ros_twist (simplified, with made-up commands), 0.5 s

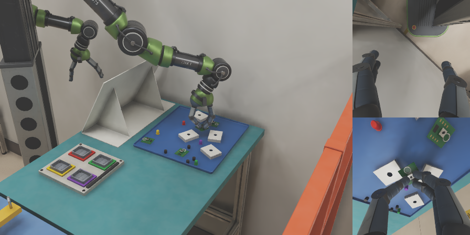R 568 -262 918, 4 -6 -100, 100 3 4, 5, tips 0 -11 145, 12 12 147, -12 9 146. L 101 220 945, 12 -1 -99, -99 9 -12, 126, tips 0 75 145, 12 -74 147, -12 -74 147. Base. Camera 248 -1503 1695, 15 85 -50, 99 -17 1

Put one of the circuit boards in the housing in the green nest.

right_twist: {linear: {x: -0.032, y: -0.149, z: 0.018}, angular: {x: -0.01, y: -0.24, z: -0.75}}
right_gripper: {position: 0.001}
right_thumb: {thumb_x: 0.000, thumb_y: 0.000, thumb_z: 0.000}
right_index: {index_x: 0.000, index_y: 0.000, index_z: 0.000}
right_middle: {middle_x: 0.000, middle_y: 0.000, middle_z: 0.000}
left_twist: {linear: {x: -0.001, y: -0.001, z: 0.000}, angular: {x: 0.00, y: 0.00, z: 0.00}}
left_gripper: {position: 0.126}
left_thumb: {thumb_x: 0.000, thumb_y: 0.000, thumb_z: 0.000}
left_index: {index_x: 0.000, index_y: 0.000, index_z: 0.000}
left_middle: {middle_x: 0.000, middle_y: 0.000, middle_z: 0.000}
cmd_vel: {linear: {x: 0.000, y: 0.000}, angular: {z: 0.000}}
